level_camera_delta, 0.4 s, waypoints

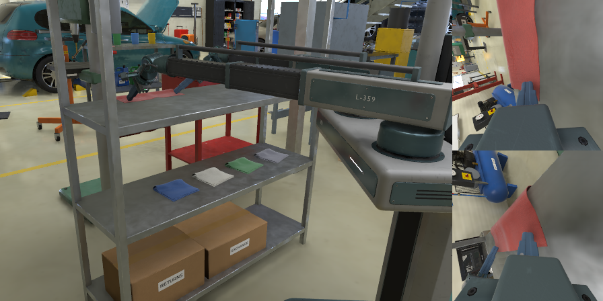R -210 313 1613, -75 65 -12, 64 76 9, 0. L -377 313 1448, -53 65 55, 44 76 -47, 0. Camera 1280, 1 34 94, 100 -3 0

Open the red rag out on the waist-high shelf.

R531502459500500500501 L529502461500500500500
